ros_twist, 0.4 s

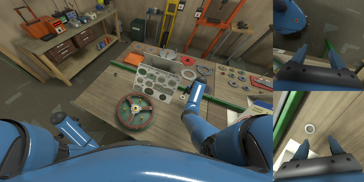R 531 -491 95, -1 1 -100, -93 -37 0, 62. L 269 439 104, 0 0 -100, 39 92 0, 71. Base. Camera 101 -1 848, 55 -1 -83, -2 -100 0

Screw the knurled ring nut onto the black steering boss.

right_twist: {linear: {x: 0.090, y: -0.016, z: -0.098}, angular: {x: -0.01, y: 0.00, z: 0.02}}
right_gripper: {position: 0.062}
left_twist: {linear: {x: 0.000, y: 0.000, z: 0.000}, angular: {x: 0.00, y: 0.00, z: 0.00}}
left_gripper: {position: 0.071}
cmd_vel: {linear: {x: 0.000, y: 0.000}, angular: {z: 0.000}}
